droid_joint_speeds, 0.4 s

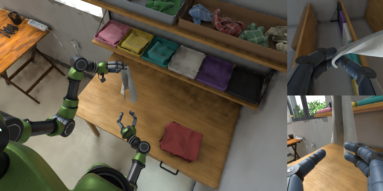R joints -6 -15 98 94 -71 -10, 492 -4 985, 81 59 4, 59 -81 0, 34, tips 0 -26 146, 12 25 146, -12 25 146. L joints 5 19 115 36 -97 -51, 645 85 1215, 55 -83 -5, 15 16 -98, 0, tips 0 7 146, 12 -6 147, -12 -4 146. Torso joints 687. Base. Camera 121 -303 2017, 45 22 -86, 46 -89 1

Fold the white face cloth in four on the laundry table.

[0.00, 0.00, 0.00, 0.00, 0.00, 0.00, 0.72, 0.000, 0.000, 0.000, 0.000, 0.000, 0.000, 0.000, 0.000, 0.000, 0.00, 0.00, 0.00, 0.00, 0.00, 0.00, 1.00, 0.000, 0.000, 0.000, 0.000, 0.000, 0.000, 0.000, 0.000, 0.000, 0.000, 0.000, 0.000, 0.000]
